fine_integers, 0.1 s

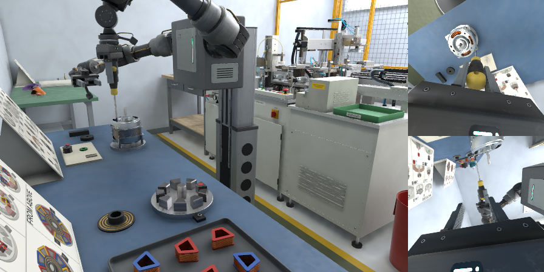R 505 -152 240, -17 98 -6, -98 -17 0, 55. L 445 67 276, 0 0 -100, 53 85 1, 33. Base. Camera 595 1175 390, -40 -87 -30, -91 42 -1
50544,-15166,23963,-13869,11657,13024,5531,44507,6733,27575,8571,30198,79,3272,0,0,0

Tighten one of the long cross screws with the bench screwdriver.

50561,-15200,23941,-13871,11644,13027,5531,44580,6694,27578,8577,30198,82,21,8,0,4
